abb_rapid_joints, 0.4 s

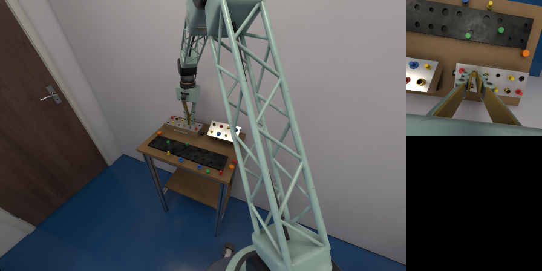R joints 2 38 93 1 49 42, 850 -31 981, 0 1 -100, 70 71 1, 12. Torso joints 82. Base. Head -21 39. Camera 60 179 1523, 72 -28 -63, -36 -93 0
MoveAbsJ [2.4,38.2,92.6,0.8,49.4,41.6], vmax, fine, tool0;
g_MoveTo 12.2;
Set_torso [82.1];
Set_base [0.0,0.0,0.0];
Set_head [-21.0,39.1];

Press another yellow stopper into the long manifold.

MoveAbsJ [2.2,38.5,93.2,0.1,48.3,42.3], vmax, fine, tool0;
g_MoveTo 10.6;
Set_head [-20.9,39.1];
